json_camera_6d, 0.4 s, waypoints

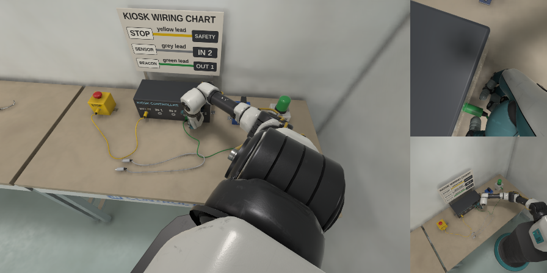R -86 -90 915, -61 1 79, 70 48 53, 17, tips 17 25 106, 17 69 107, 6 44 73, -10 41 63, -22 40 58. Base. Head -57 53. Camera 727, 0 -60 -80
{"arm": {"position": [-0.086, -0.090, 0.915], "rotation": [0.377, -0.875, 0.305, 0.699, 0.485, 0.526], "gripper": 0.017, "thumb": [0.017, 0.025, 0.106], "index": [0.017, 0.069, 0.107], "middle": [0.006, 0.044, 0.073], "ring": [-0.010, 0.041, 0.063], "little": [-0.022, 0.040, 0.058]}, "base": [0.000, 0.000, 0.000], "head": [-0.988, 0.925]}

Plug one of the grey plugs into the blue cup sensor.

{"arm": {"position": [-0.085, -0.062, 0.856], "rotation": [0.376, -0.874, 0.307, 0.698, 0.485, 0.526], "gripper": 0.016, "thumb": [0.017, 0.025, 0.106], "index": [0.017, 0.070, 0.107], "middle": [0.006, 0.044, 0.074], "ring": [-0.010, 0.040, 0.066], "little": [-0.021, 0.039, 0.060]}, "base": [0.000, 0.000, 0.000], "head": [-0.988, 0.925]}
